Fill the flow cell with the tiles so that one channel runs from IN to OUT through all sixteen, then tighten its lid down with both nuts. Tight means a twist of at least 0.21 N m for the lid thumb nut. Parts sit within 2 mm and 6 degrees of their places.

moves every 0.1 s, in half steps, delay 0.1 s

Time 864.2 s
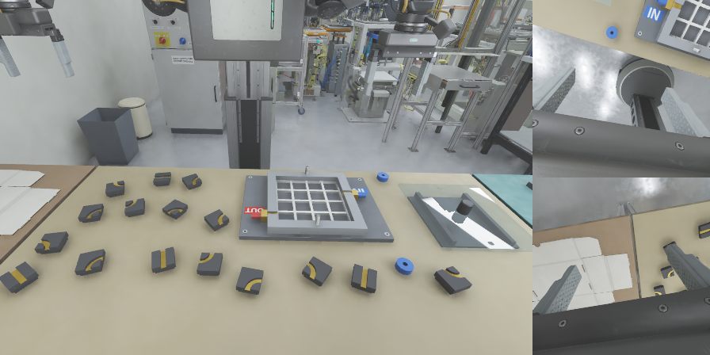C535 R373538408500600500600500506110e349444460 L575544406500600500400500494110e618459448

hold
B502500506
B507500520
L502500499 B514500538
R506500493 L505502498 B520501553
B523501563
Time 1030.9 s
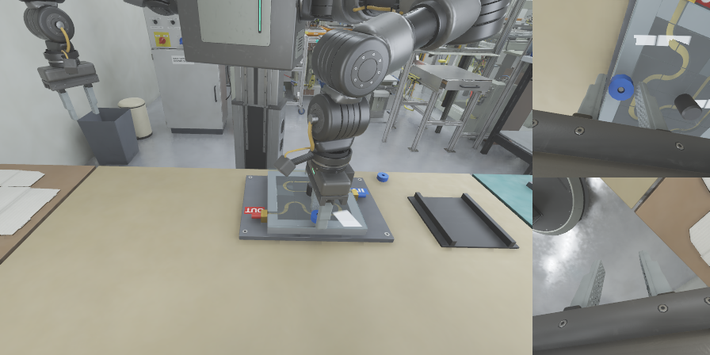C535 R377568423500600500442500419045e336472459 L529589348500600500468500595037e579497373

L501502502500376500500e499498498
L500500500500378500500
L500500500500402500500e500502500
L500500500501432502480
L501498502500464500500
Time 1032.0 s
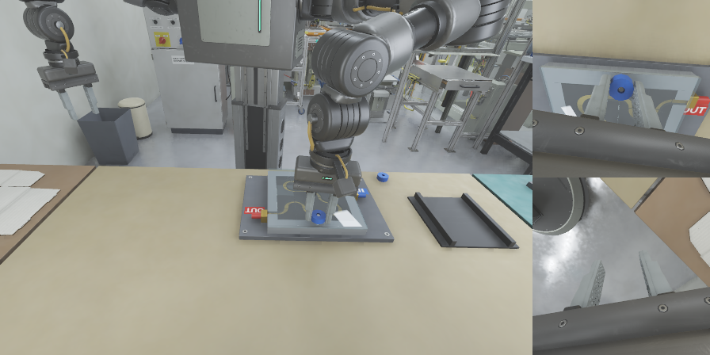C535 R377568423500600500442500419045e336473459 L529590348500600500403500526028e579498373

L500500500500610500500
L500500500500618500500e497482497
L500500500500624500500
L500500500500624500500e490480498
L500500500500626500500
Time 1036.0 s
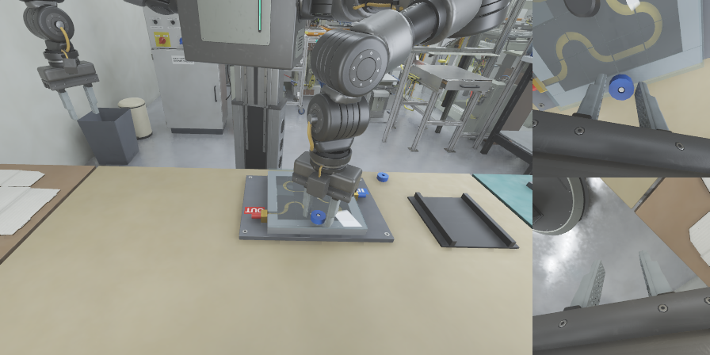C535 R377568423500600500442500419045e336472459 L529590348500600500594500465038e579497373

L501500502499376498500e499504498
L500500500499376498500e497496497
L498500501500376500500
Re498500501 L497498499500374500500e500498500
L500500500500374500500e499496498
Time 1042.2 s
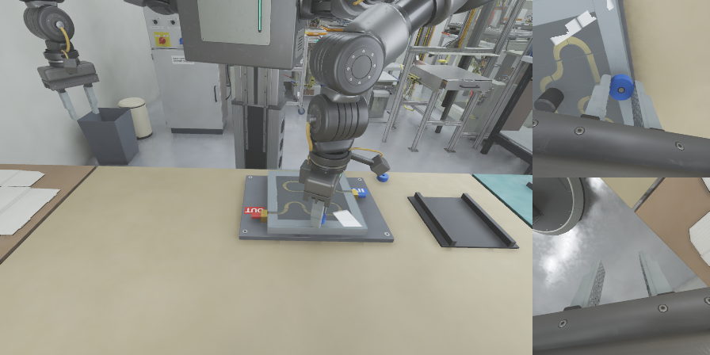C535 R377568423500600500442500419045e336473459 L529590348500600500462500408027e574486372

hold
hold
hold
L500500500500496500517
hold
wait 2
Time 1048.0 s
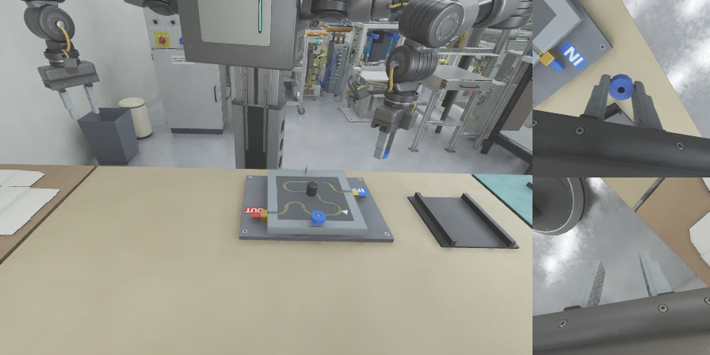C535 R378568423500600500442500419045e336473459 L568578394500600500557500582028e623492408

L377494478500404500500e376444367
L378500490500402500500e370460382
L383502501499400503500e371474404
L394508507499404503500
L413520512501414502500
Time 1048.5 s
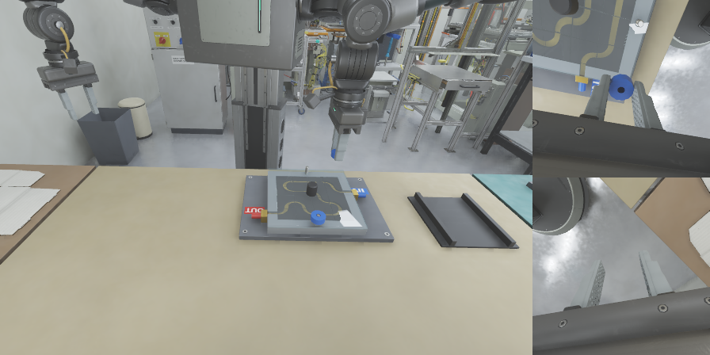C535 R377568423500600500442500419045e336473459 L540578392501600499482501598028e590482379

L439528509501430502500
L467528506501452502500
L486522504501474502500
L498510501498490501500
hold
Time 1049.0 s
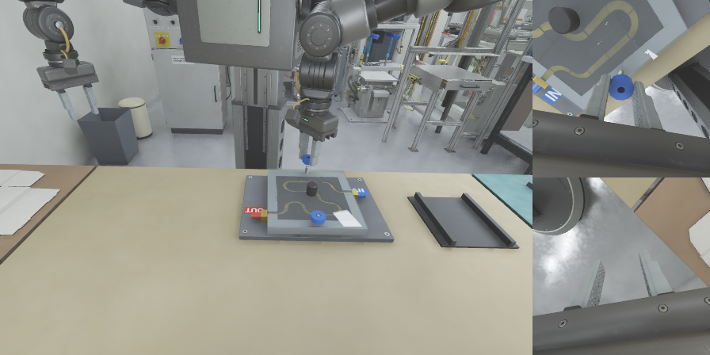C535 R378568423500600500442500419045e336473459 L529584393500600500440500580028e579487374

L500500500500500500500
hold
hold
hold
L501506502
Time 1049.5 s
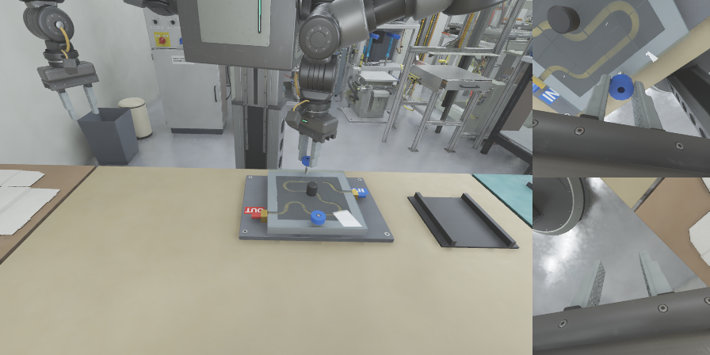C535 R377568423500600500442500419045e336473459 L529584393500600500440500580028e579487374

L501510502
L500510500
L500508500
L500508500
L501508502
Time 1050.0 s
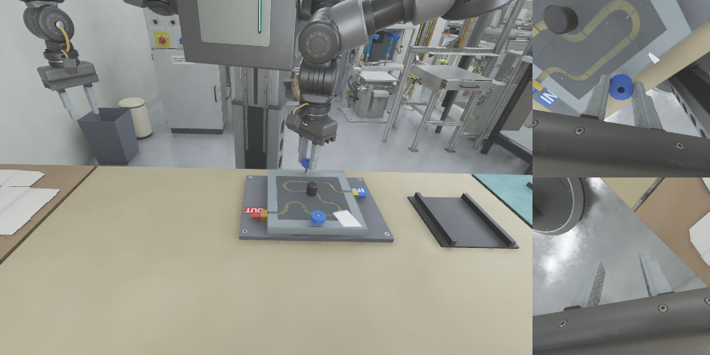C535 R377568423500600500442500419045e336473459 L529586393500600500440500580028e578489373

L500508500
L500508500
L500510500
hold
L500504500
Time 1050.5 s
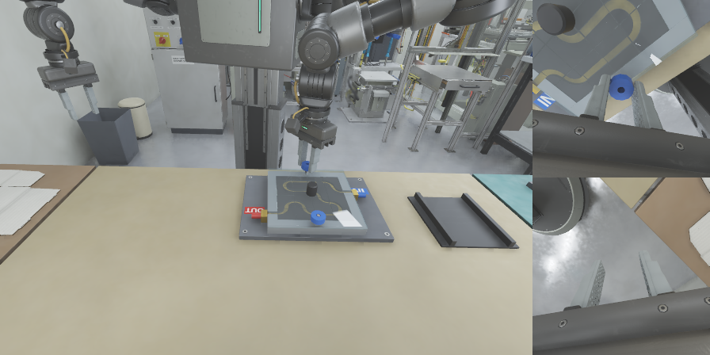C535 R377568423500600500442500419045e336473459 L529589393500600500440500580028e578491373

hold
hold
L501502502500540500500e497498499
L501502502500582500500
L500502500500610500500
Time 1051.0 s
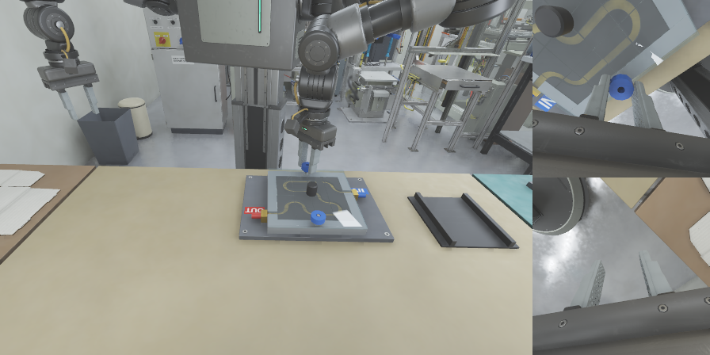C535 R377568423500600500442500419045e336473459 L529589393500600500464500593028e578491373

L500502500500620500500e504502500
L500502500500624500500
L500502500500626500500
L500502500500626500500
L500502500500626500500e500504500
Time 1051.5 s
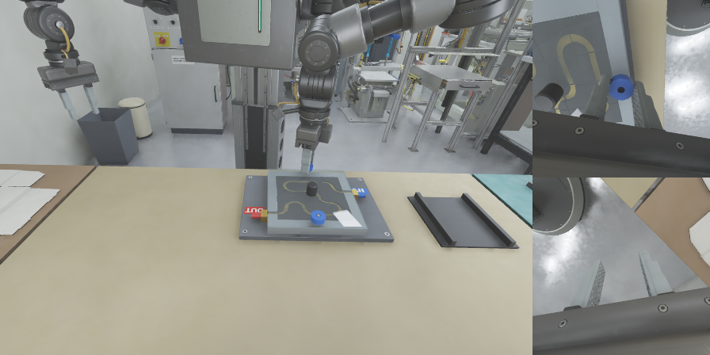C535 R377568423500600500442500419045e336473459 L529589393500600500558500582028e579492373

L500502500500624500500
L500502500500626500500
L500502500500628500500e500502500
L500502500500624500500
L500502500500624500500
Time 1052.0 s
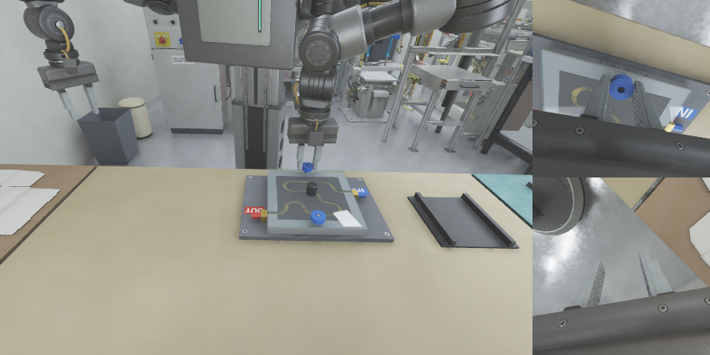C535 R377568423500600500442500419045e336473459 L529589393500600500596500473028e579492373

L500502500500626500500
L500502500500626500500
L500502500500626500500e500502500
L500502500500624500500
L500502500500626500500
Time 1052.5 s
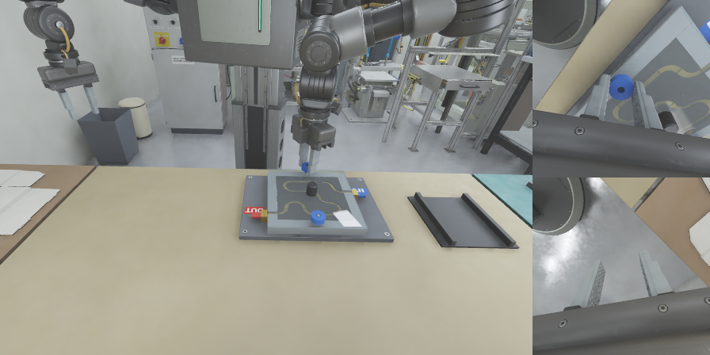C535 R377568423500600500442500419045e336473459 L529589393500600500528500404028e580494374

L500502500500626500500
L500502500500624500500e497502499
L500502500500624500500
L500502500500624500500
L500502500500612500500
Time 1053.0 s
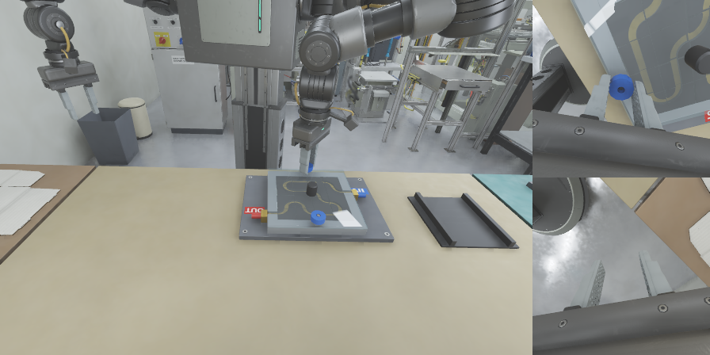C535 R377568423500600500442500419045e336473459 L529589393500600500426500432028e581495374

L500502500500598500500e497502499
L500502500500576500500
L500502500500558500510
L500502500500532500509
L500502500500512500500
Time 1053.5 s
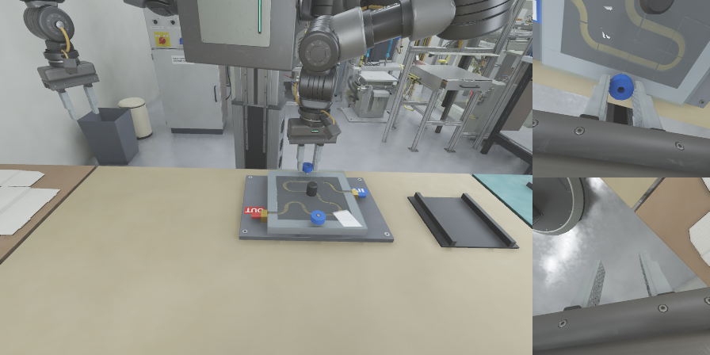C535 R377568423500600500442500419045e336473459 L529589393500600500400500499029e581496374

hold
L500500500500492500500
L498498501500458500500
L501498502500420500500e497496499
L501500502498394501500
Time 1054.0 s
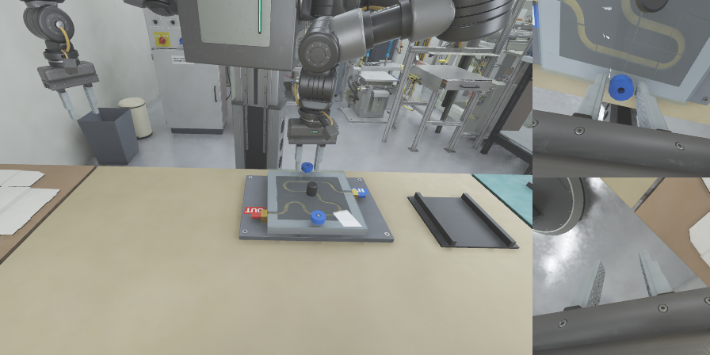C535 R377568423500600500442500419045e336473459 L529589393500600500402500482037e580496374

L500500500498380501500
Re500500500 L500500500500376500500e497494499
L500500500500376500500
L500500500500376500500
Re500500500 L500500500500376500500e500494500
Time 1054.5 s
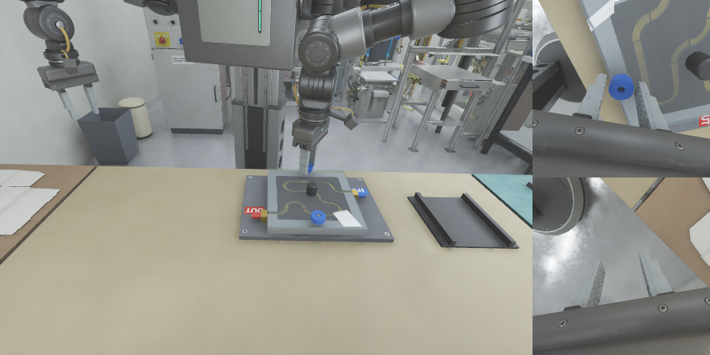C535 R377568423500600500442500419045e336473459 L529589393500600500469500405037e580495373

L500500500500374500500
L500500500500376500500
Re500500500 L500500500500374500500e497494499
L500500500500374500500
L500498500498374501500
